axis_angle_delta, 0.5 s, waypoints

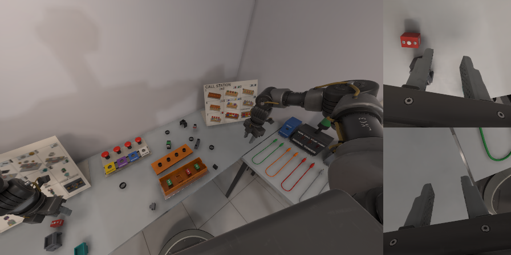R 511 -498 850, 0 -1 -100, -100 -9 0, 38. L 394 433 848, 0 0 -100, -21 -98 0, 38. Base. Camera 128 -23 1454, 67 -21 -71, -29 -96 0

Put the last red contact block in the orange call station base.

right position: 0.0 0.0 0.0
left position: -0.4 6.4 -1.6; rotation: 0.04 -0.01 1.00 9.2
base: 0.0 0.0 0.0
